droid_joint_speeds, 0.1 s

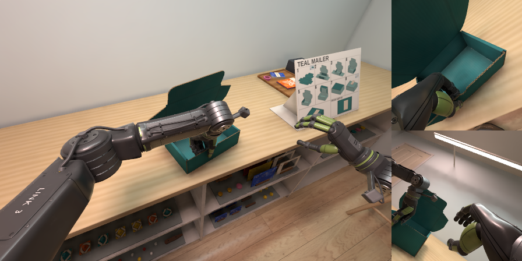R joints 52 94 -85 102 47 53 32, 445 -366 1022, 69 58 -43, 33 27 90, 44, tips 14 17 124, 21 77 125, 4 77 125, -12 77 122, -27 80 109. L joints 78 -4 -84 73 53 -95 96, 502 -96 902, -21 -8 -97, -91 -36 22, 0, tips 15 -37 124, 20 -51 124, 4 -49 122, -11 -46 120, -28 -51 109. Torso joints 414. Base. Head -6 43. Camera 105 -12 1388, 73 -7 -68, -10 -100 0

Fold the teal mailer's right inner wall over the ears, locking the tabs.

[0.02, 0.03, 0.03, 0.03, -0.01, -0.03, 0.04, 0.53, 0.000, 0.000, 0.000, 0.000, 0.000, 0.000, 0.000, 0.000, 0.000, 0.000, 0.000, 0.000, 0.000, 0.000, 0.000, 0.15, 0.01, -0.12, 0.01, 0.19, 0.05, 0.06, 1.00, 0.001, 0.065, 0.035, 0.003, -0.021, 0.012, 0.000, -0.030, 0.020, 0.003, -0.011, 0.008, 0.000, 0.000, 0.000, -0.019, 0.000, 0.000, 0.00, 0.00, 0.00]
